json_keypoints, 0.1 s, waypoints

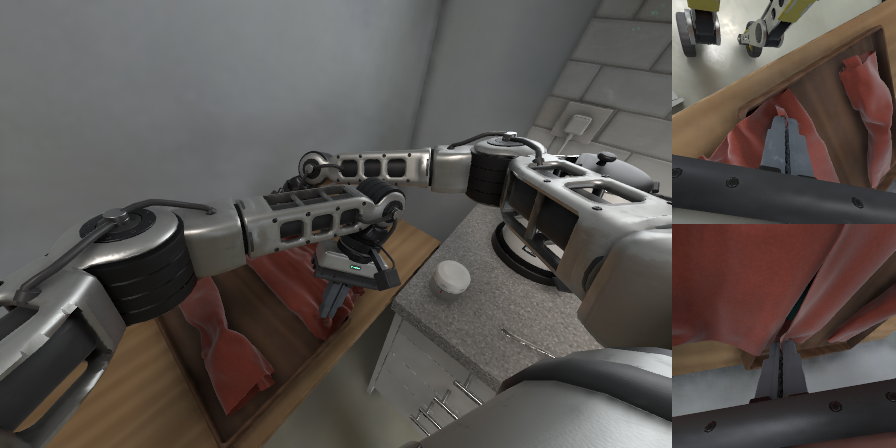R 506 -15 36, 4 66 -75, -86 40 31, 2. L 308 -93 35, -22 49 -84, 30 86 42, 2. Base. Head -22 45. Camera 115 -31 448, 66 -27 -71, -38 -93 0
{"right": {"points": [501.4, -93.6, 126.4, 515.0, -18.9, 32.9, 496.3, -10.2, 39.6]}, "left": {"points": [334.6, -151.8, 136.5, 311.6, -83.7, 39.7, 305.0, -102.3, 30.6]}, "base": [0.0, 0.0, 0.000], "head": [-0.384, 0.785]}

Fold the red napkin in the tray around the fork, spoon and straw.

{"right": {"points": [500.5, -92.1, 126.7, 513.9, -17.9, 32.7, 496.6, -9.8, 38.8]}, "left": {"points": [333.1, -150.3, 138.7, 311.0, -84.9, 40.1, 305.1, -102.1, 32.0]}, "base": [0.5, 0.0, 0.000], "head": [-0.383, 0.785]}
